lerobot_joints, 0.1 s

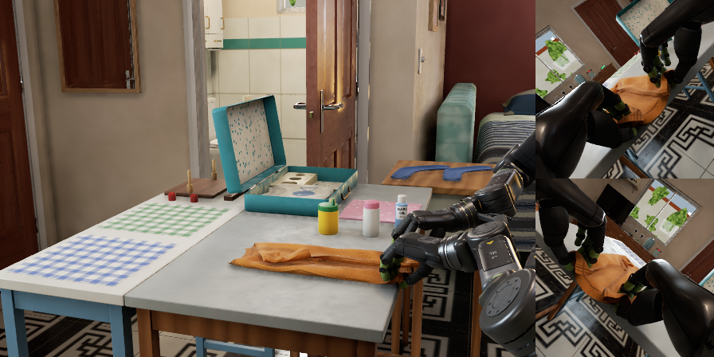R joints 35 48 -81 133 -30 -60 79, 379 -63 17, 49 22 -84, 77 34 54, 7, tips 15 35 125, 21 56 125, 4 58 125, -12 57 122, -28 57 109. L joints 37 45 -82 131 -28 -60 77, 377 41 15, 48 -24 -85, -76 37 -53, 11, tips 15 -31 126, 21 -59 126, 4 -56 126, -13 -57 122, -28 -58 109. Torso joints 248. Base. Camera 229 1159 460, 34 -91 -22, -94 -35 -2
{"right_j1.pos": 34.9, "right_j2.pos": 47.7, "right_j3.pos": -80.9, "right_j4.pos": 132.6, "right_j5.pos": -29.9, "right_j6.pos": -59.9, "right_j7.pos": 78.7, "right_grip.pos": 7, "right_thumb_x.pos": 15.4, "right_thumb_y.pos": 35.4, "right_thumb_z.pos": 124.8, "right_index_x.pos": 21.2, "right_index_y.pos": 56.0, "right_index_z.pos": 125.5, "right_middle_x.pos": 4.4, "right_middle_y.pos": 58.0, "right_middle_z.pos": 125.2, "right_ring_x.pos": -12.1, "right_ring_y.pos": 56.7, "right_ring_z.pos": 121.7, "right_little_x.pos": -27.7, "right_little_y.pos": 56.9, "right_little_z.pos": 109.4, "left_j1.pos": 36.6, "left_j2.pos": 44.6, "left_j3.pos": -82.4, "left_j4.pos": 131.4, "left_j5.pos": -28.2, "left_j6.pos": -59.9, "left_j7.pos": 76.8, "left_grip.pos": 12, "left_thumb_x.pos": 15.4, "left_thumb_y.pos": -31.4, "left_thumb_z.pos": 125.7, "left_index_x.pos": 21.2, "left_index_y.pos": -59.1, "left_index_z.pos": 125.8, "left_middle_x.pos": 4.3, "left_middle_y.pos": -55.8, "left_middle_z.pos": 125.8, "left_ring_x.pos": -12.7, "left_ring_y.pos": -56.7, "left_ring_z.pos": 121.5, "left_little_x.pos": -28.0, "left_little_y.pos": -57.6, "left_little_z.pos": 109.4, "t1.pos": 248.4, "forward.pos": 0.0, "left.pos": 0.0, "turn_left.pos": 0.0}

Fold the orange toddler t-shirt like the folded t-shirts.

{"right_j1.pos": 35.1, "right_j2.pos": 47.6, "right_j3.pos": -80.8, "right_j4.pos": 132.6, "right_j5.pos": -29.7, "right_j6.pos": -59.9, "right_j7.pos": 78.6, "right_grip.pos": 0, "right_thumb_x.pos": 15.4, "right_thumb_y.pos": 43.9, "right_thumb_z.pos": 122.7, "right_index_x.pos": 21.2, "right_index_y.pos": 51.9, "right_index_z.pos": 123.9, "right_middle_x.pos": 4.4, "right_middle_y.pos": 55.9, "right_middle_z.pos": 124.7, "right_ring_x.pos": -12.1, "right_ring_y.pos": 50.9, "right_ring_z.pos": 121.5, "right_little_x.pos": -27.5, "right_little_y.pos": 53.7, "right_little_z.pos": 109.2, "left_j1.pos": 36.7, "left_j2.pos": 44.5, "left_j3.pos": -82.2, "left_j4.pos": 131.3, "left_j5.pos": -28.0, "left_j6.pos": -59.9, "left_j7.pos": 76.8, "left_grip.pos": 0, "left_thumb_x.pos": 15.3, "left_thumb_y.pos": -34.7, "left_thumb_z.pos": 124.3, "left_index_x.pos": 21.2, "left_index_y.pos": -52.7, "left_index_z.pos": 125.8, "left_middle_x.pos": 4.3, "left_middle_y.pos": -49.7, "left_middle_z.pos": 125.8, "left_ring_x.pos": -12.7, "left_ring_y.pos": -51.7, "left_ring_z.pos": 121.5, "left_little_x.pos": -27.6, "left_little_y.pos": -51.5, "left_little_z.pos": 109.4, "t1.pos": 248.4, "forward.pos": 0.0, "left.pos": 0.0, "turn_left.pos": 0.0}
